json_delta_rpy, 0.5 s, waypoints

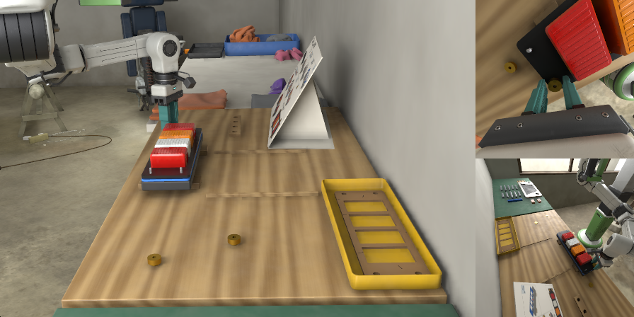R 419 539 74, 0 0 -100, -22 -98 0, 32. Base. Camera 937 -939 533, -20 92 -35, 98 20 -3

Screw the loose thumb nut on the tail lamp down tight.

{"arm": {"position": {"x": 0.3, "y": -0.6, "z": 0.4}, "rotation": {"roll": -0.4, "pitch": -0.1, "yaw": 24.6}, "grip": 0.00}, "base": {"forward": 0.4, "left": -0.3, "turn_left": 0.0}}
